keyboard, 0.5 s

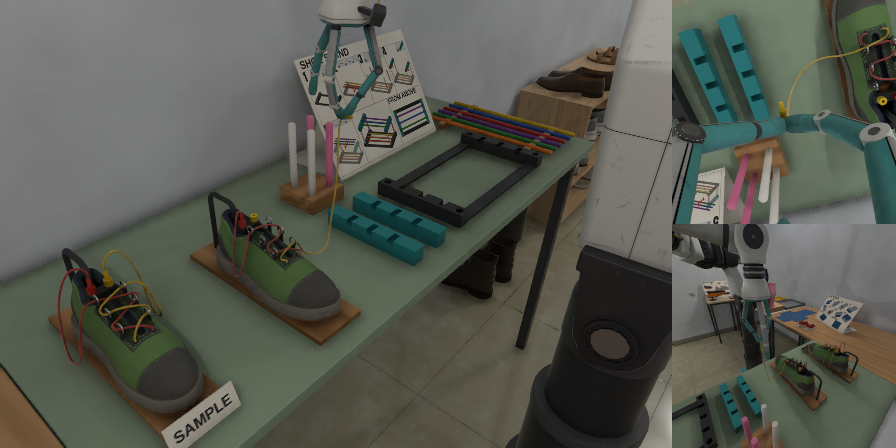R 15 327 852, -1 100 2, -100 -1 -2, 64, tips 0 -3 199, 5 3 199, -93 53 196. Camera 1419, 0 54 84, 100 -1 0

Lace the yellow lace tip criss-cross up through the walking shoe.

> a13 f30 s7 i2 e18 j2 x1
